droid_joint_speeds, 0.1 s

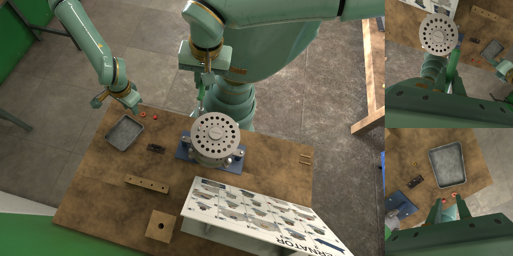R joints 99 69 -122 120 -125 76 -128, 367 -334 891, -1 0 -100, -33 -94 0, 33. L joints 130 -5 -108 98 146 -81 119, 341 -85 1102, 0 1 -100, 9 -100 -1, 14. Torso joints 360. Base. Camera 675 -20 1574, -40 -11 -91, -28 96 0

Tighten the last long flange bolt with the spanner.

[0.00, 0.00, 0.00, 0.00, 0.00, 0.00, 0.00, 0.70, -0.01, -0.01, -0.01, 0.01, -0.03, 0.03, 0.01, 1.00, 0.000, 0.000, 0.000, 0.00]
